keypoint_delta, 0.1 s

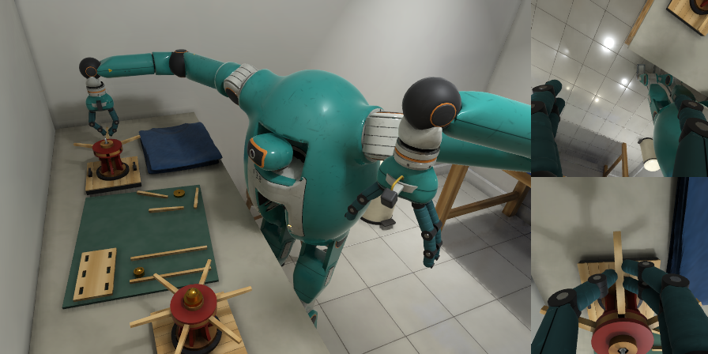R -559 660 1218, 2 100 1, 94 -2 35, 4, tips 0 -11 145, 12 10 147, -12 11 146. L 230 426 462, 0 100 0, -75 0 66, 126, tips 0 75 145, 12 -74 147, -12 -74 147. Base. Camera 792, 2 57 82, 100 -4 0

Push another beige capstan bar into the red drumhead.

R502500493504500500496500497t500511496i500491496m500491496 L500500500 B500500500
